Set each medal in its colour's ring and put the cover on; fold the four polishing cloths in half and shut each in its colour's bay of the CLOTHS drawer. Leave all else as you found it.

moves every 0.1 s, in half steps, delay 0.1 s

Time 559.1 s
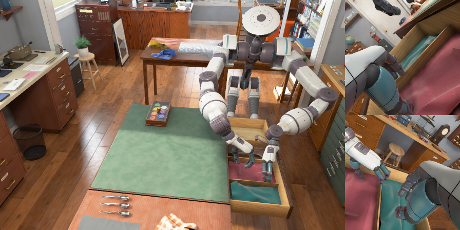C534 R591749510509599495587490452025t521536653i530581654m506581654e556694633 L633784520502591459539537584069t522487653i530399655m506397654e741717619

Li500496500
hold
Li500494500
L503504497
L503500497i499493500
L502494495i499493500
L501484491t499500500
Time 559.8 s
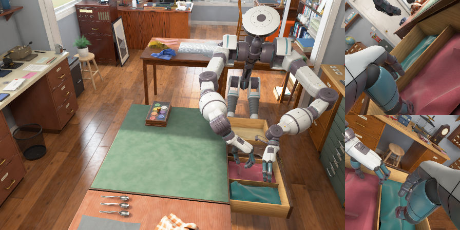C534 R591750510509599495587490452025t521536653i530581654m506581654e556694633 L633784520502591459539537584070t522487653i530397654m506397654e741717619

L498474488i500501500e495480491
L493478481i501503500
L493488475
L493498469i500502500
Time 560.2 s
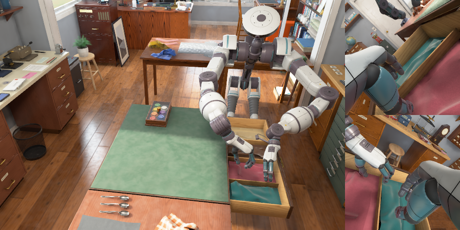C534 R591750510509599495587490452025t521536653i530581654m506581654e556694633 L632780516502591459539537584071t521487653i530395654m506397654e740714617

L492498462i500501500
L492500462
L492500467e473494491
L496508472
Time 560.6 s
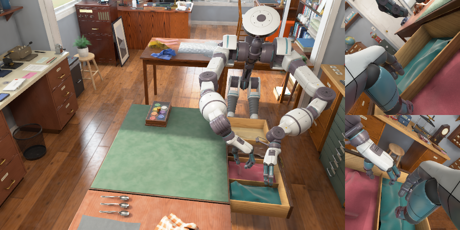C534 R591750510509599495587490452025t521536653i530581654m506581654e556694633 L630780509502591459539537584070t521487653i530396654m506397654e735714616

L498516477
L497522486
L497516491
L499512496
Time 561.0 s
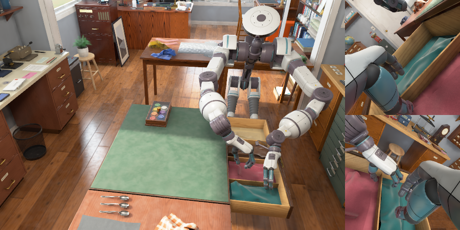C534 R591750510509599495587490452025t521536653i530581654m506581654e556694633 L630783505502591459539537584070t521487653i530396654m506397654e731715615

L498512501
L498510501
L500508500t501500500
L500508500
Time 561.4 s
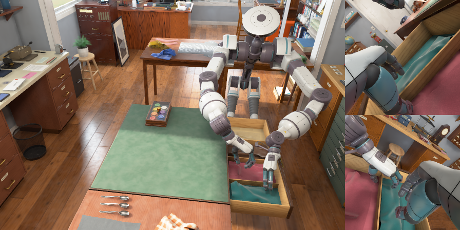C534 R591749510509599495587490452025t521536653i530581654m506581654e556694633 L629784505502591459539537584070t520487653i530397654m506397654e730716615

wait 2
L501508502t502501500
L502508506
L503506509t503502500
L504506511
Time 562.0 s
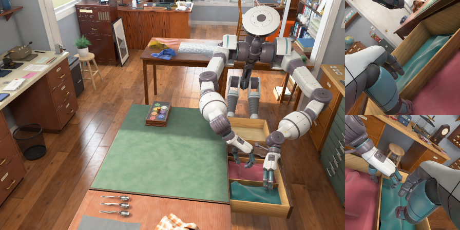C534 R591750510509599495587490452025t521536653i530581654m506581654e556694633 L630785505503591459539537584068t520485653i530397654m506397654e730716615

L505506513t503504501
L506508515t502505501
L506508515t502506501e514500503
L506508515t501507500e514498503
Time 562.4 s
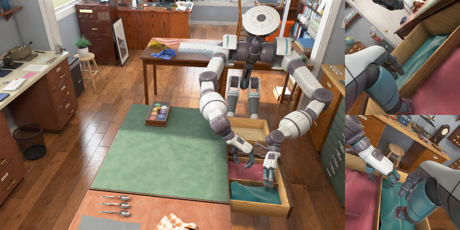C534 R591750510509599495587490452025t521536653i530581654m506581654e556694633 L630785508502591459539537584066t522483653i530397654m506397654e732717616

L507508514t501508500
L507508514t501509500
L507508512
L506508511t500509500
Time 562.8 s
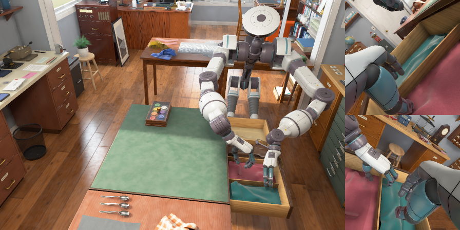C534 R591750510509599495587490452025t521536653i530581654m506581654e556694633 L632784511502591459539537584068t522485653i530397654m506397654e735716616

Lt500509500
L502510506t500509500
hold
hold
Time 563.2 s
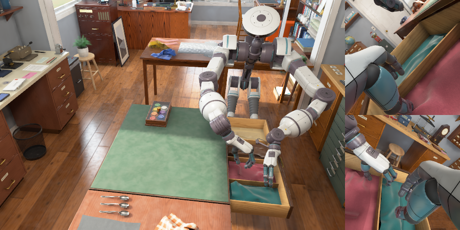C534 R591750510509599495587490452025t521536653i530581654m506581654e556694633 L632784512502591459539537584069t522486653i530397654m506397654e736717617

L503510501t500509499
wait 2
L503504501t501509500
L503498501t501508500
L500484500
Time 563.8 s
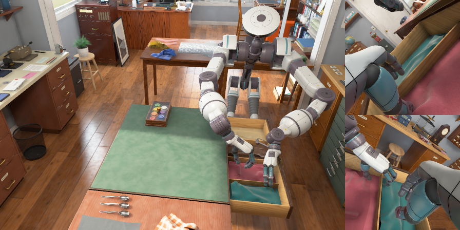C534 R591750510509599495587490452025t521536653i530581654m506581654e556694633 L632784512502591459539537584072t521489653i530397654m506397654e736716617

L500468500t500503500
L499448503t500496500e511470496
L500438506t499493500e512460493
L500432511e518462497
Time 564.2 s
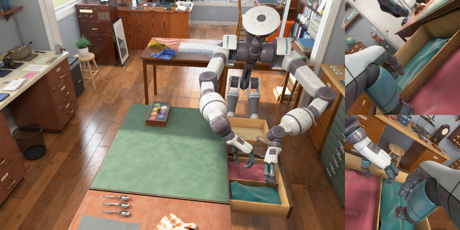C534 R591750510509599495587490452025t521536653i530581654m506581654e556694633 L632778512502591459539537584078t522495653i530397654m506397654e738713616

L504434516t500497500i500502500m500502500e521464499
L505436519500502500500t500496500i500506500m500505500e523464500
L511444524500504500500t500493500i500509500m500508500
L518462532501512504500t500490500i500510500m500510500
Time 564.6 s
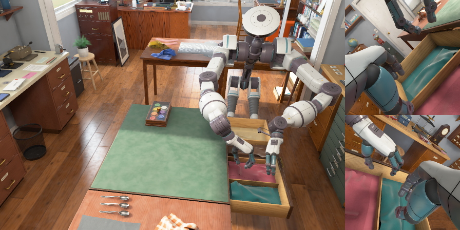C534 R591750510509599495587490452025t521536653i530581654m506581654e556694633 L633764515502591458540538584069t521488653i530399654m506399654e742706616

L527478539503520507500t500489500i500511500m500511500
L533486543505522507500t500489500i500511500m500511500
L536488544505524507500t500490500i500505500m500505500e571480531
L536488544503524509500t500491500i500504500m500505500e570480534
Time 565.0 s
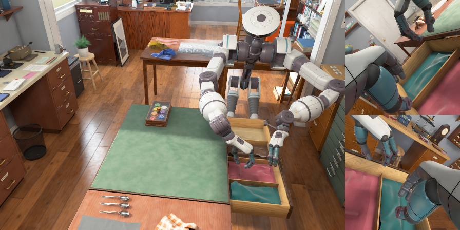C534 R591750510509599495587490452025t521536653i530581654m506581654e556694633 L637758523494591460548538579044t521476653i530412655m506412654e754702620

L535488542503524509500t500499500i500503500m500502500e566476533
L535490542505524509500t501488497i500512497m500507498
L535490542505524509500t500500501i500501500m500501500
L535490542503524509500t500499500i500501500
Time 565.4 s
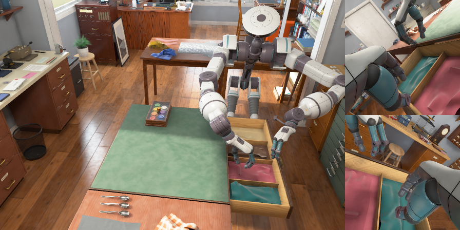C534 R591750510509599495587490452025t521536653i530581654m506581654e556694633 L644756532483591463558539571030t522468653i530419654m506417654e768698627

L534494545503524509500t501490498i500505499m500503500
L532494541505522507500t500501500i500498500m500499500
L531494538505522507500t499502501i500496501e531438520
L526494531505518507500m500497501e523434515
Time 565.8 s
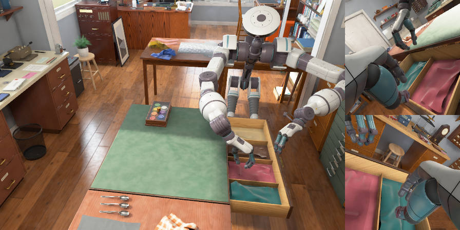C534 R591750510509599495587490452025t521536653i530581654m506581654e556694633 L651754542472591469567542561019t522461651i530423653m506419654e778692634

L520494525504514505500
L513498519503510503500t500501500
L509498512501508502500
L504500505
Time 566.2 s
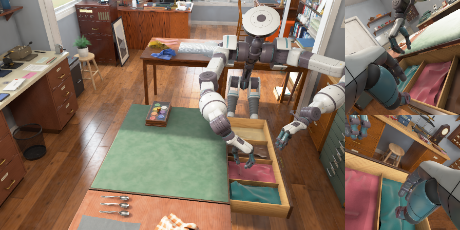C534 R591750510509599495587490452025t521536653i530581654m506581654e556695633 L655752547466590473572543554030t521467653i530417655m506416655e782681637

hold
hold
L500500500
Rt500497500i500502500m500502500 Lt500498500i500502500m500502500
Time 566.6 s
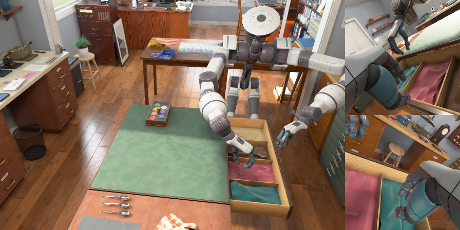C534 R591750510509599495587490452025t521536653i530581654m506581654e556695633 L655752548465590474573544553031t521467653i530417655m506416655e782678637

R496496508500504500500t500494500i500505500m500506500 L506502504499502503500t500495500i500505500m500505500
R494492517500508500500t500491500i500508500m500509500 L511504507498502505500t500491500i500505500m500505500
R488486532500514500500t500490500i500510500m500510500 L518506513496504508500t500496500i500505500m500506500
R488480543500518500500m500507500 L523508517495506510500t500496500i500505500m500506500
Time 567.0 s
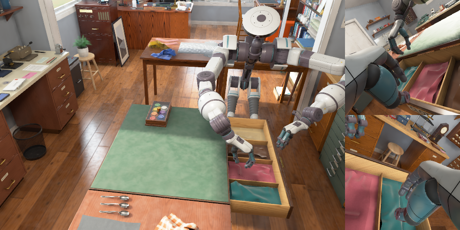C534 R590749511508600495586490449035t521530653i530586654m506586654e550695635 L657753548463589473572545552022t521463653i530421655m506420655e783678638

R484472555500522500500e396476558 L530510519492508514500t500501500i500501500m500501500
R483468562502526499500e398466566 L536516521491508516500t501490497i500506498m500503498
R481466569502528499500e404464568 L536516523491510516500t500499500i500502500m500502500
R482470573501528497500e411462570 L535516525493510515500i500501500m500501500
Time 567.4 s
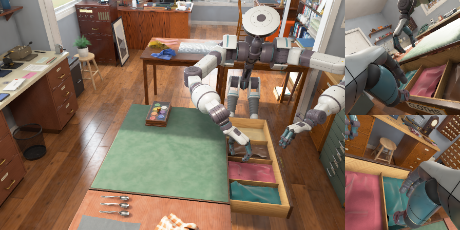C534 R587744522506600494576491436049t521524653i530593654m506593655e530690647 L662754552454584471570554546014t522459653i530425654m506424654e788678642

R483466570501528497500 L534514524491510516500t501491497i500506498m500503499
R483468568502528499500 L537516525491508516500t500501500i500501500m500501500
R485466568502528499500 L536516523491508516500t500498500i500501500m500501500e525530527
R484468566502528499500 L534520522491510516500t500492498i500505499m500503499
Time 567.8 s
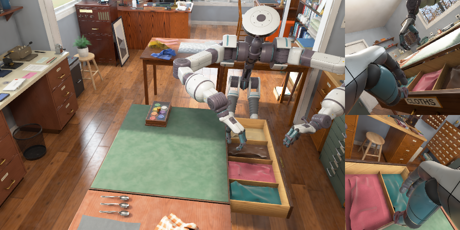C534 R583737537505600493561491422049t521523653i530593654m506593655e513681661 L669757557443576469566565537003t522452651i530430653m506428653e793680647

R482470566502528499500 L531522520491510516500t502480493i499513495m500507497
R481476569502528499500t500498500i500501500m500501500 L525528523493510515500t500503501i500498501m500500501
R477480570503524501500t500495500i500505500m500505500e458472560 L519536523494506513500t499510503i500494502m500496502
R473482570503520501500t500495500e462478559 L511540524495504510500
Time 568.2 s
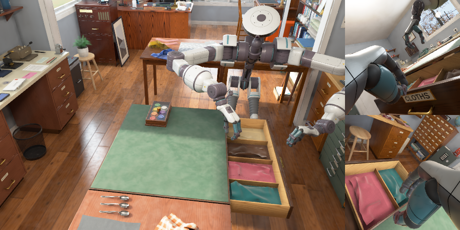C534 R580731551504600492544491410050t521523653i530593654m506593655e503675673 L675761562433567468560574529000t522447650i529433653m506432652e796686651

R469486567503518501500e465488560 L506546523496504508500
R467490566503518501500e467492559 L502550523496504508500
R463494567502518499500e467494559 L498556522496504508500
R463498572504518500500 L496560525497502510500
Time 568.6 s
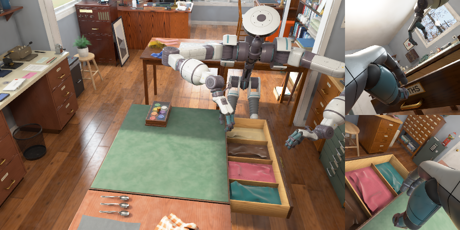C534 R574727565502600492530492405059t521519653i530598654m506598655e495671686 L677770567427561468556579524010t521457653i530427655m506427655e796692651

R465490573503518501500 L497554520497502510500
R468488574503518501500 L498554522496502508500
R469490567502516499500 L491544516498502505500e482528485
R474494557502514499500 L483532513500502504500
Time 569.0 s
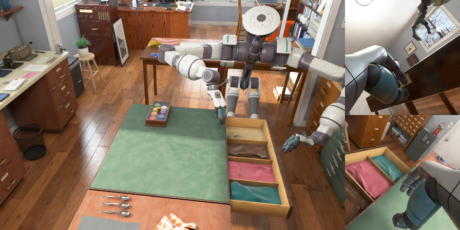C534 R566726581501600493517492402059t521518653i530598654m506598655e488672700 L676781572423556468551583521010t521457653i530427655m506426655e793701649

R478496544503512501500 L477522506
R482498537503508501500 L479518506
R486496526503506501500 L484510502
R490498519 L487504500
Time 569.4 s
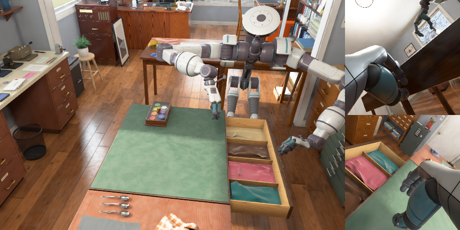C534 R561725591501600493509493401059t521518653i530598654m506598655e485673710 L672787574422554469550584521010t521457653i530427655m506426655e790705647

R497498510e500490506
Re501490502
L500500500
hold
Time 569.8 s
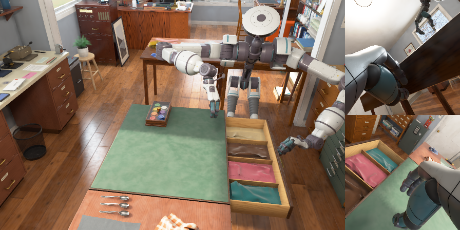C534 R560725594500600494507494400059t521518653i530598654m506598655e484672712 L670787574422554469550584521010t521457653i530427655m506426655e789705646

hold
L496500500
L492498501
L487498500
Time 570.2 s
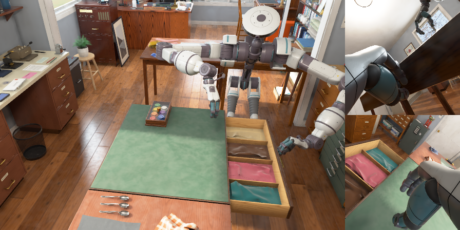C534 R560725594500600494507494400059t521518653i530598654m506598655e484672712 L670787574422554469550584521010t521457653i530427655m506426655e789706646

L485500501
L484502502
L484502502
L484502502e493500494
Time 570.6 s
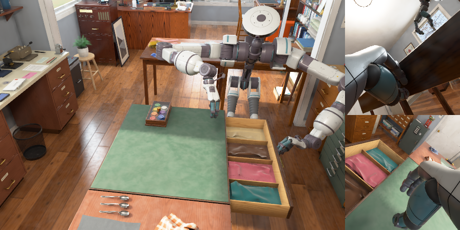C534 R560725594500600494507494400059t521518653i530598654m506598655e484672712 L667787574422554469550584521010t521457653i530428654m506426655e788706645

L481502505i500498501e490500491
L477502506
L472504506i501497501
L470502507
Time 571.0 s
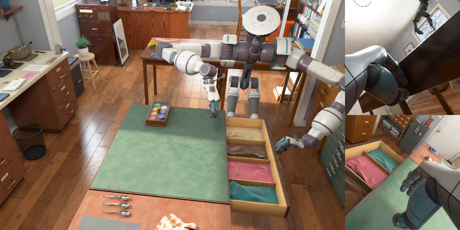C534 R560725593500600494507494400059t521518653i530598654m506598655e484672712 L663787575422554469550584521010t521457653i529428654m506426655e787707644

L468502506
L467500504i500497500
L465500502
L461500504e482508485
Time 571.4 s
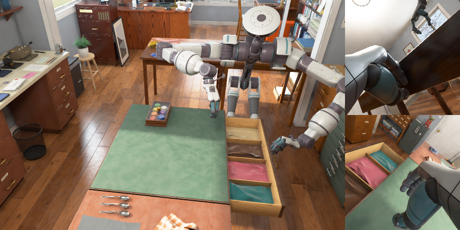C534 R560725594500600494507494400059t521518653i530598654m506598655e484672712 L657788575422554469550584521010t521457653i530428654m506426655e784709642

L455500506i500496502e479508482
L451502505i500495502
L450502504
L450500504
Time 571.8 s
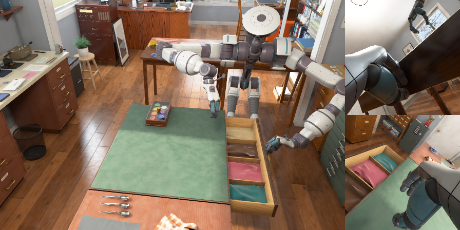C534 R560725594500600494507494400059t521518653i530598654m506598655e484672712 L648788576422554469550584521010t521457653i530428654m506426655e781711640

L450500504i501495501
L450500504e475514484
L451498505e475512484
L453498507i500495502e478512487
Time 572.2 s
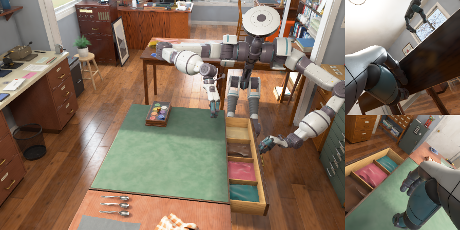C534 R560725594500600494507494400059t521518653i530598654m506598655e484672712 L638788577422554469550584521010t521457653i530427654m506426655e776714637

L455498510i500495502
L455498510498500501500
L454500509
L453500507
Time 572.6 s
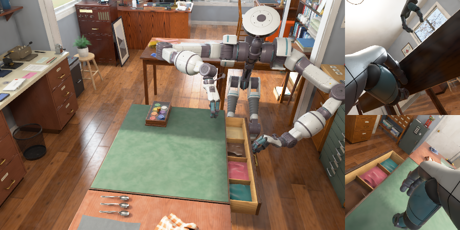C534 R560725593500600494507494400059t521518653i530598654m506598655e484672712 L629788579422554469550584520011t521457653i530426655m506426655e771717634

L453500507e474512486
L454498509
L452498507
L452498509
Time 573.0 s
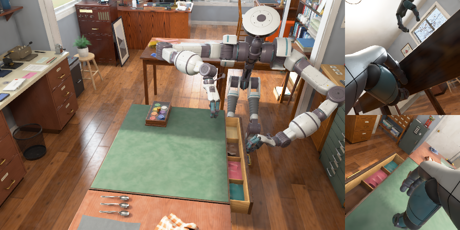C534 R560725593500600494507494400059t521518653i530598654m506598655e484672712 L619787580422554469550584520011t521457653i530426655m506426655e766721632

L452500507i500497500
L454502509e471516490
L453502507e470512488
L456500508i500498501e471514490
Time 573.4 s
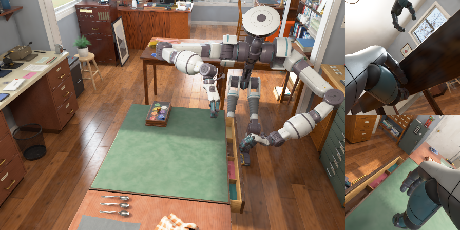C534 R560725594500600494507494400059t521518653i530598654m506598655e484672712 L610787582422554469550584520011t521457653i530425655m506426655e760725630

L460502508i500498501e474516493
L464502507i500499501
L470502505
L474502503
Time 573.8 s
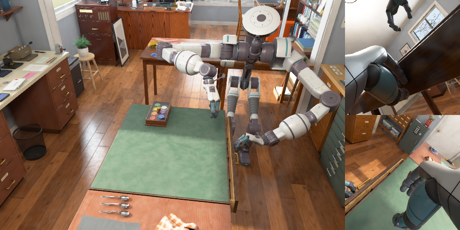C534 R560725594500600494507494400059t521518653i530598654m506598655e484672712 L602787583422554469550584520011t521457653i529425655m506426655e755727628

L477502502i501499500
L479502501i501500500
L482502503
L484502502
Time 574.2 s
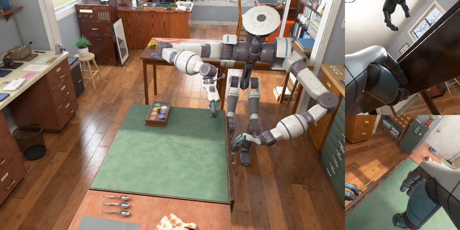C534 R560725594500600494507494400059t521518653i530598654m506598655e484672712 L598788583422554469550584520011t521457653i530427655m506426655e752730628

L488500502i500499500
L494500500
hold
hold
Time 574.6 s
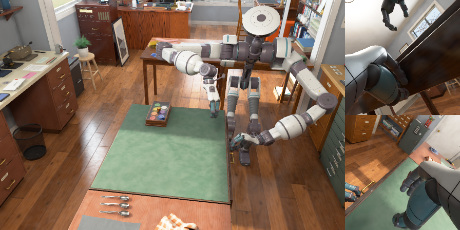C534 R560725594500600494507494400059t521518653i530598654m506598655e484672712 L596787584422554469550584520010t521457653i530428654m506426655e750731627

L494502500i500497501e494496496
L487500500
L482500503
L480500503
L479502501
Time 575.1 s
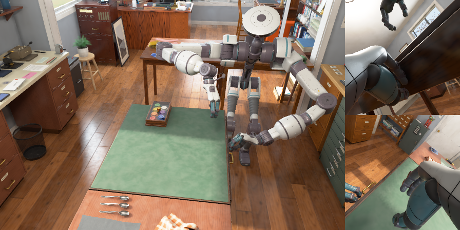C534 R560725594500600494507494400059t521518653i530598654m506598655e484672712 L594787584422554469550584520010t521457653i530428654m506426655e749731627

L479502501i500496501
L482502503
L482502503
L480500503
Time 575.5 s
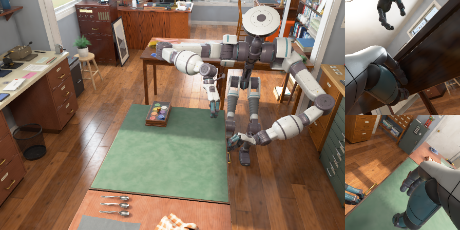C534 R560725594500600494507494400059t521518653i530598654m506598655e484672712 L590788584422554469550584520010t521457653i530427654m506426655e746733626

L480500503e485502495
hold
Li501497501
hold
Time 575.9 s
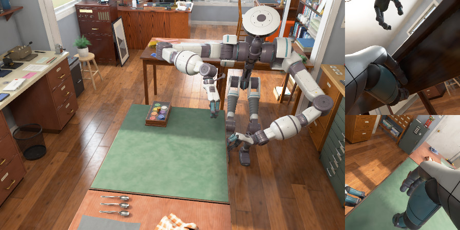C534 R560725593500600494507494400059t521518653i530598654m506598655e484672712 L587788585422554469550584520011t521457653i530427654m506426655e743733626

hold
L496500500
L494500500
L492500501
Li500497501
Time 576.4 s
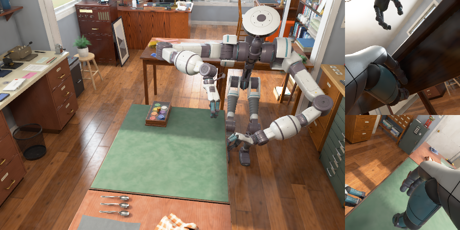C534 R560725594500600494507494400059t521518653i530598654m506598655e484672712 L587788585422554468550584520010t521457653i530427655m506426655e743733626

hold
hold
L494504502
L492508501
L492510501
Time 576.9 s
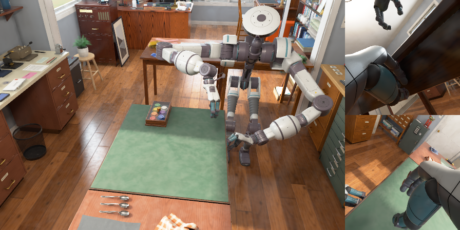C534 R560725594500600494507494400059t521518653i530598654m506598655e484672712 L586788585422553468550584520010t521457653i530428654m506426655e743734626

L490510502i500495502
L488510502
Li500494502
Li501492502
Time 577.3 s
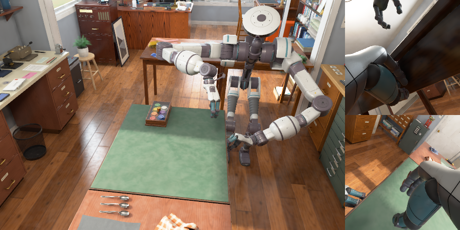C534 R561725594500600494507494400059t521518653i530598654m506598655e484672712 L586789585422553468549585520009t521457653i529430654m506426655e742734626

hold
Li501491502
Li501491502
Lt500502500i501489502m500498500
L496504501t500505500i501484502m500495500
L503502501t500508500i502479502m500492500
L514498497t500508500i501478502m500492500
L528492494i501480502e522482501
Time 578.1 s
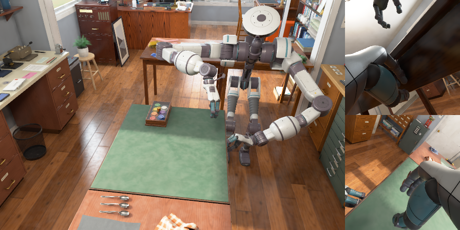C534 R560725593500600494507494400059t521518653i530598654m506598655e484672712 L587790585422554469550584520019t521462653i530423654m506422655e743735626

L548492491i501485501e535474502
L564494489t500502500i500499500m500499500e547472506
L569494491t500505500i499506499m500496500e554474512
L565488497t500508500i499505499m500492500e552472513
